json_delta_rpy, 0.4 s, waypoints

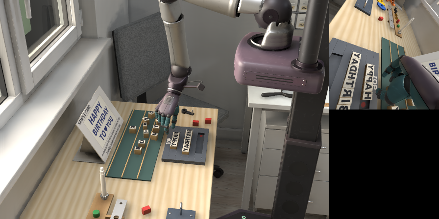R 394 4 63, -1 0 -100, 24 97 0, 18, tips 15 24 124, 15 70 125, 6 43 74, -10 40 66, -21 39 60. Base. Camera 11 1352 986, 25 -82 -51, -96 -29 0

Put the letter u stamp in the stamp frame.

{"arm": {"position": {"x": 15.8, "y": 15.0, "z": 0.9}, "rotation": {"roll": 0.2, "pitch": -0.2, "yaw": -28.5}, "thumb": {"thumb_x": 0.2, "thumb_y": 0.6, "thumb_z": 0.0}, "index": {"index_x": -0.1, "index_y": -0.8, "index_z": -0.1}, "middle": {"middle_x": 0.1, "middle_y": -0.7, "middle_z": -0.5}, "little": {"little_x": 0.2, "little_y": 0.0, "little_z": 0.2}}, "base": {"forward": -0.1, "left": 0.2, "turn_left": 0.0}}
